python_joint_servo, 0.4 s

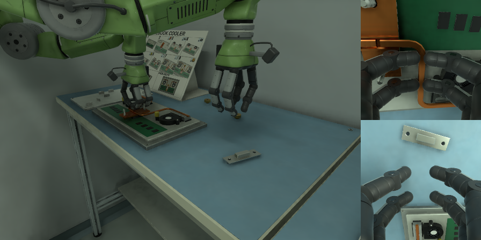R joints 25 2 54 49 131 134 -75, 507 -400 104, 0 0 -100, -100 0 0, 21, tips 19 -19 147, 18 19 147, -18 19 147, -18 -19 147. L joints -36 14 13 75 125 133 77, 454 -44 23, 2 11 -99, -2 99 11, 3, tips 18 10 130, 18 -9 130, -18 -9 130, -18 10 130. Torso joints 824. Base. Camera 89 -707 283, 59 70 -39, 76 -65 -1
right.servo_j([0.444, 0.036, 0.950, 0.860, 2.278, 2.336, -1.310])
right.gripper.move(0.021)
right.move_thumb(0.019, -0.019, 0.147)
right.move_index(0.018, 0.019, 0.147)
right.move_middle(-0.018, 0.019, 0.147)
right.move_ring(-0.018, -0.019, 0.147)
left.servo_j([-0.632, 0.241, 0.229, 1.316, 2.182, 2.320, 1.338])
left.gripper.move(0.003)
left.move_thumb(0.018, 0.010, 0.130)
left.move_index(0.018, -0.009, 0.130)
left.move_middle(-0.018, -0.009, 0.130)
left.move_ring(-0.018, 0.010, 0.130)
torso.move(0.824)
base.move(0.000, 0.000, 0.000)

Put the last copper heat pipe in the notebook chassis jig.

right.gripper.move(0.031)
right.move_thumb(0.019, -0.028, 0.149)
right.move_index(0.018, 0.028, 0.149)
right.move_middle(-0.018, 0.029, 0.149)
right.move_ring(-0.018, -0.028, 0.149)
left.servo_j([-0.633, 0.242, 0.224, 1.316, 2.190, 2.309, 1.348])
left.gripper.move(0.000)
left.move_thumb(0.018, 0.009, 0.129)
left.move_index(0.018, -0.006, 0.129)
left.move_middle(-0.018, -0.004, 0.128)
left.move_ring(-0.018, 0.004, 0.126)
